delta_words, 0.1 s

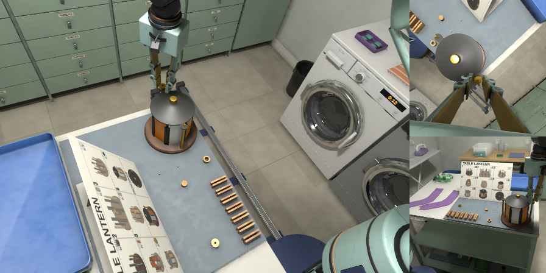R -44 678 674, 0 100 0, -92 0 39, 31. Camera 1686, 12 82 56, 99 -15 0

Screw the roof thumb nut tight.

R right 0 ccw 20
